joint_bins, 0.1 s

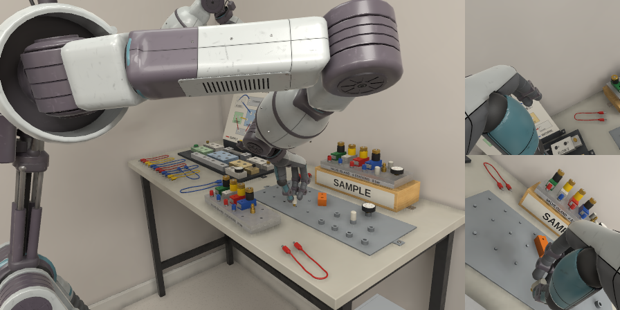R joints 110 49 -125 122 -150 64 -83, 625 -180 929, 6 -7 -100, 100 0 6, 6, tips 21 45 153, 33 71 154, 9 71 154. L joints 91 35 -45 102 52 -105 45, 752 159 1326, 0 0 -100, -100 0 0, 119, tips 22 14 152, 30 -130 154, 6 -130 154. Torso joints 535. Camera -125 -869 1372, 58 76 -29, 78 -62 -7

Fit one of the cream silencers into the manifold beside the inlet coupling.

124 130 132 134 125 121 112 0 128 128 128 128 128 128 128 128 128 129 128 128 128 128 128 128 255 128 128 128 128 128 128 128 128 128 128
